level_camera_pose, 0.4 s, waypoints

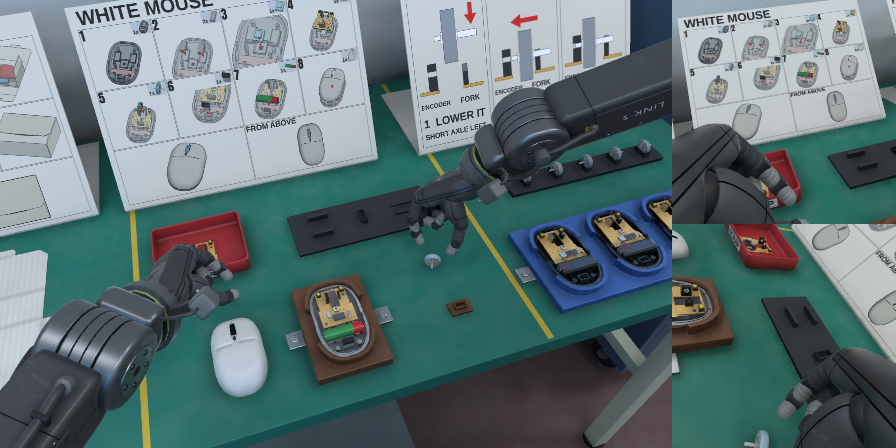R 119 548 461, 1 96 -29, -82 18 55, 21, tips 13 16 104, 13 62 105, 5 37 62, -8 34 55, -18 33 50. L -137 484 351, 49 80 34, 38 15 -91, 5, tips 13 -27 104, 13 -53 106, 5 -36 63, -8 -33 55, -18 -32 50. Camera 596, -2 74 67, 100 3 0
R530637365501596471418518555021t500500500i500500500m500500500r500500500l500500500 L466621338549580534538515409005t500500500i500500500m500500500r500500500l500500500

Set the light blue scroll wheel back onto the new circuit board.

R530636365481594471456519588021t500501500 L466621338549580534538515409006
